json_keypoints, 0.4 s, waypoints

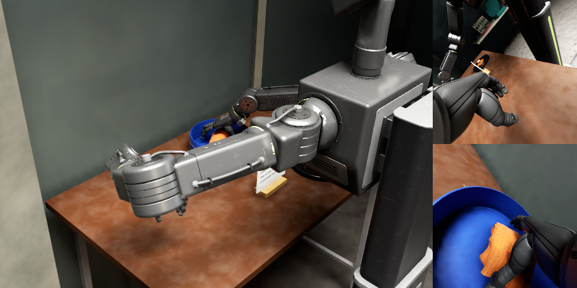R 643 -165 21, 0 0 -100, 89 45 0, 81, tips 13 -28 92, 18 107 92, 3 107 93, -10 108 91, -25 103 73. L 347 317 139, 0 0 -100, 28 96 0, 44, tips 13 -11 105, 17 -67 105, 3 -68 105, -11 -68 102, -24 -70 92. Base. Camera -434 938 952, 60 -60 -52, -70 -71 1
{"right": {"points": [643.3, -164.1, 140.6, 598.3, -187.2, 20.7, 688.1, -141.9, 20.5], "thumb": [12.7, -28.0, 92.1], "index": [17.7, 106.6, 92.4], "middle": [2.9, 107.3, 93.3], "ring": [-10.3, 107.9, 90.8], "little": [-24.9, 102.6, 73.1]}, "left": {"points": [347.1, 316.5, 259.2, 355.9, 347.6, 139.2, 338.1, 285.6, 139.1], "thumb": [12.6, -10.6, 104.7], "index": [17.2, -67.4, 105.2], "middle": [3.2, -68.0, 104.9], "ring": [-10.7, -68.0, 101.9], "little": [-23.6, -69.7, 91.9]}, "base": [0.0, 0.0, 0.000]}

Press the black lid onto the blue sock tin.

{"right": {"points": [643.8, -164.7, 158.8, 598.8, -187.7, 38.9, 688.6, -142.5, 38.7], "thumb": [12.9, -28.3, 91.5], "index": [17.5, 106.9, 92.1], "middle": [2.9, 107.4, 93.1], "ring": [-10.3, 107.4, 91.1], "little": [-24.9, 103.4, 72.3]}, "left": {"points": [346.9, 316.5, 259.1, 355.8, 347.6, 139.2, 337.9, 285.5, 139.1], "thumb": [12.7, -10.7, 104.7], "index": [17.5, -68.0, 105.3], "middle": [3.2, -68.0, 105.5], "ring": [-10.4, -67.3, 102.3], "little": [-23.6, -69.9, 91.9]}, "base": [0.0, -0.1, 0.000]}
